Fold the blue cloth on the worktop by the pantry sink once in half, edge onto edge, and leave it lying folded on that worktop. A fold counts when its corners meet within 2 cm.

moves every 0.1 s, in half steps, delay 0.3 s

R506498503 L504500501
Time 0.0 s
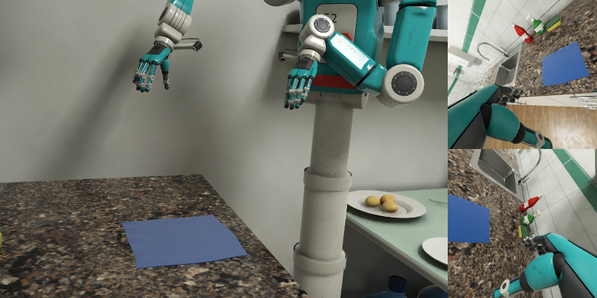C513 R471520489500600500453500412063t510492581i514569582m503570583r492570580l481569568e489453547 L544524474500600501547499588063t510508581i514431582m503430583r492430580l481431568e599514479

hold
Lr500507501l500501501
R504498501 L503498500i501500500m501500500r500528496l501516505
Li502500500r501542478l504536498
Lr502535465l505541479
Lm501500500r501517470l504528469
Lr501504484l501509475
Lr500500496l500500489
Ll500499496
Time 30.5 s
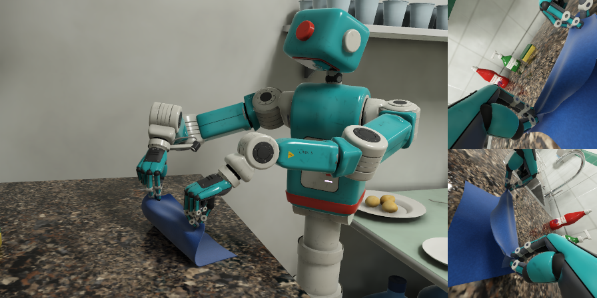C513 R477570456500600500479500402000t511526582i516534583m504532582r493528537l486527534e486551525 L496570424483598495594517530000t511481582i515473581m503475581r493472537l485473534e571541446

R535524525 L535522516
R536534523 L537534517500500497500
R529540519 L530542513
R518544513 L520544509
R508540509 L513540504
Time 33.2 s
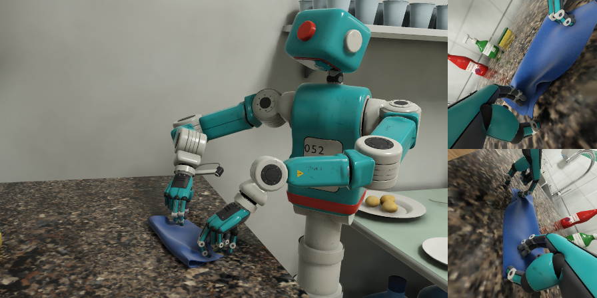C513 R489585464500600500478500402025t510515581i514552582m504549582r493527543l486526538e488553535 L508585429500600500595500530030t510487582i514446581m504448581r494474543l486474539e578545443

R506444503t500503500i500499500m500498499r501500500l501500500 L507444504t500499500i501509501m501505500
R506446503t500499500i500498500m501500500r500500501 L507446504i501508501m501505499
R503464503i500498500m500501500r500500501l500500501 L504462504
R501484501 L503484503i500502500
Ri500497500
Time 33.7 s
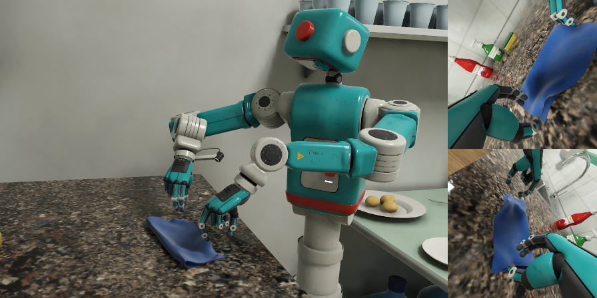C513 R489576464500600500478500402023t510517581i515552582m504548582r494527543l486526539e487550535 L507576429500600500595500530028t510487582i516449582m504449583r494474544l486474539e578541441

hold
hold
hold
L504498501
hold
L503500500
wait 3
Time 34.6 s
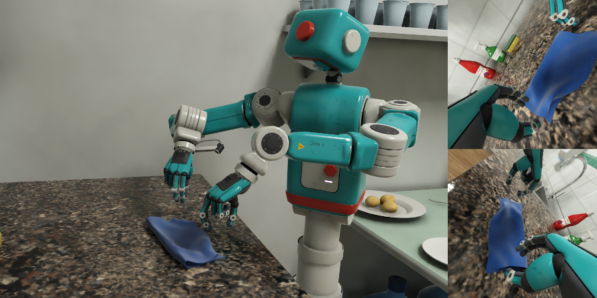C513 R488573464500600500479500402025t510513582i515548582m504549582r493527544l486526539e487549534 L507572429500600500595500530025t510486582i516452583m505451582r494474544l486474539e578539441

R515476516 L521476513e516482490
R528450531 L536450523
R538432542 L549434530
R539430546 L550430532
R535436541 L548438529
R528448534 L539448523
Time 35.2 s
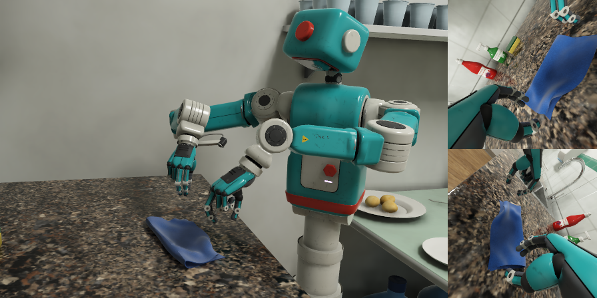C513 R492566468500600500479500402025t510513582i515548582m504549582r493527544l486526539e486543538 L511566432500600499595500530025t510486582i516452583m505451582r494474544l486474539e584534438

R517468520 L524470513
hold
hold
hold
L503498503
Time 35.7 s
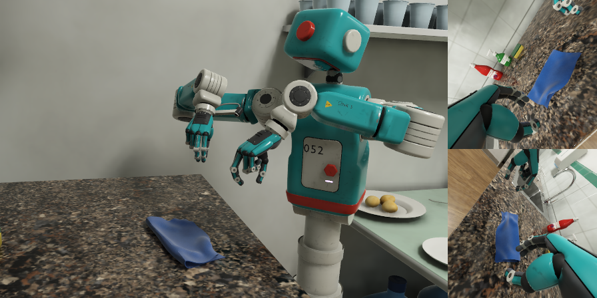C513 R498554476500600500479500402025t510513582i515548582m504549582r493527544l486526539e486536541 L520554437500600499595500530025t510486582i516452583m505451582r494474544l486474539e590529436

hold
hold
hold
hold
hold
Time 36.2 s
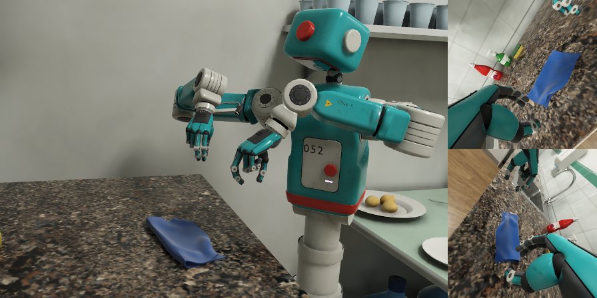C513 R498554476500600500479500402025t510513582i515548582m504549582r493527544l486526539e486536541 L520554437500600499595500530025t510486582i516452583m505451582r494474544l486474539e590529436

hold
hold
hold
hold
hold
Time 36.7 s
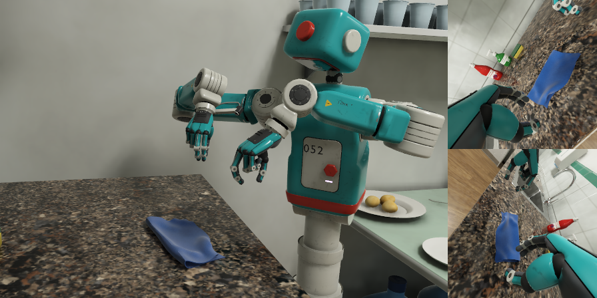C513 R498554476500600500479500402025t510513582i515548582m504549582r493527544l486526539e486536541 L520554437500600499595500530025t510486582i516452583m505451582r494474544l486474539e590529436

done
